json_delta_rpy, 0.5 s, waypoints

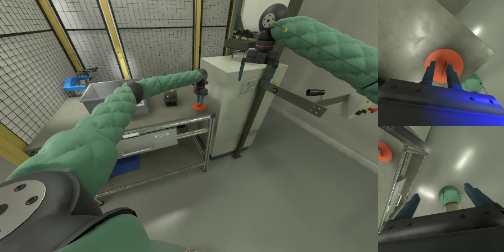R 793 31 339, 0 0 -100, 0 -100 0, 110. L 996 364 43, 0 0 -100, -41 -91 0, 28. Camera 144 41 549, 69 34 -64, 44 -90 0

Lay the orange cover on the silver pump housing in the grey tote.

{"right": {"position": {"x": 0.5, "y": 0.0, "z": -0.9}}, "left": {"position": {"x": 0.7, "y": 0.0, "z": -18.7}, "rotation": {"roll": -0.1, "pitch": 0.1, "yaw": 0.4}}}
